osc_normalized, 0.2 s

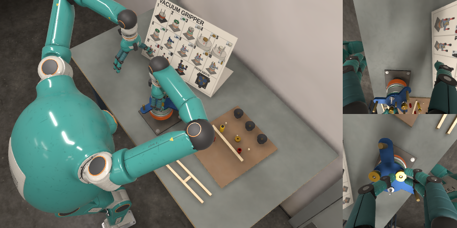R 385 -24 150, 0 0 -100, -80 -59 0, 17, tips 0 -17 145, 12 17 146, -12 17 146. L 385 217 165, -1 0 -100, 100 9 -1, 126, tips 0 84 140, 12 -83 141, -12 -83 141. Base. Camera 63 -672 1284, 25 44 -86, 87 -50 0

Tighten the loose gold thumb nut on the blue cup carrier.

[0.004, -0.003, 0.003, 0.000, 0.000, -0.626, 0.98, 0.000, 0.000, 0.000, 0.000, 0.000, 0.000, 0.000, 0.000, 0.000, 0.000, 0.000, 0.000, 0.000, 0.000, 0.000, -1.00, 0.000, 0.000, 0.000, 0.000, 0.000, 0.000, 0.000, 0.000, 0.000, 0.000, 0.000, 0.000]
